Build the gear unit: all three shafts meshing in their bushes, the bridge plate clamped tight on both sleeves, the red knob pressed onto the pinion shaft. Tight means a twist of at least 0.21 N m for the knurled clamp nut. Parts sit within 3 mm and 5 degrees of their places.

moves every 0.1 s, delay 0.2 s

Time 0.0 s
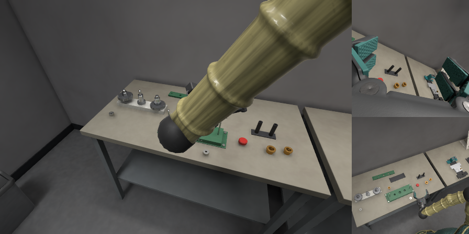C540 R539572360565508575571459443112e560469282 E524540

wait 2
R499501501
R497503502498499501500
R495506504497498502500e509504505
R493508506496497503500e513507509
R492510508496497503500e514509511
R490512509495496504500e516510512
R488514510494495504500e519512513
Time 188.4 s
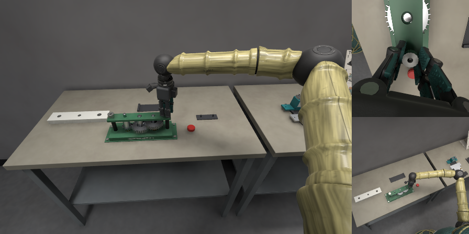C540 R490628411500600500538500592027e600553367 E486540

R501499498500551500500e499494499
R501499497500551500500
R501499497500551500500
R501499497499551500500
R501499497499551500500e499495499
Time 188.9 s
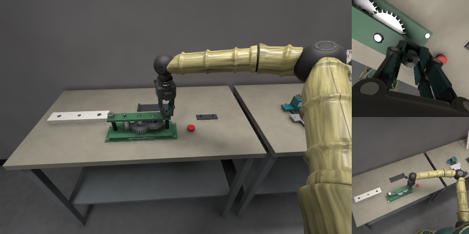C540 R490628411500600501597500522027e599549366 E486540

R501499498499551501500
R501499498500551501500
R501499498500551501500
R501499498500551501500e500493498
R500499498501551501500
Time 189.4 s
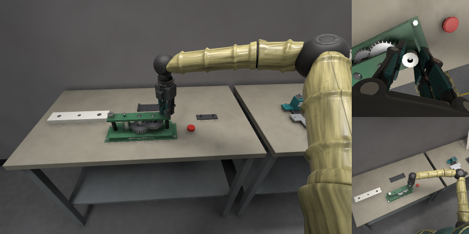C540 R490628411500600500575500433027e597545365 E486540

R500499498501546501500
R500499498501528500500
hold
hold
R501499499500500500513
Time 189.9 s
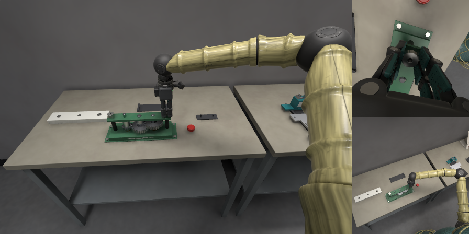C540 R490628411500600500503500400027e596541365 E486540

hold
R500499499501499500500
R500499499
hold
R500499500500486500500
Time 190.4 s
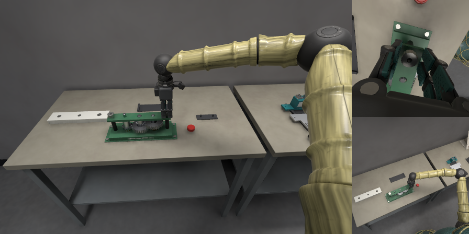C540 R490628411500600500502500400040e596540365 E486540

R499500500500466500500e503510502
R499500500500453500500
R500500500499449499500
R500499500500448499500
R498500499500448500500e503510502
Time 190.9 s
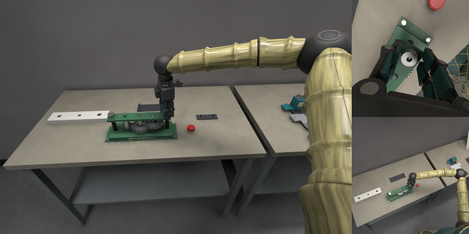C540 R490628410500600500543500410040e597543365 E486540

R499500499500448500500
R500501500500448499500
R500500500500448499500e502508501
R499500499500448500500
R500499500500448500500
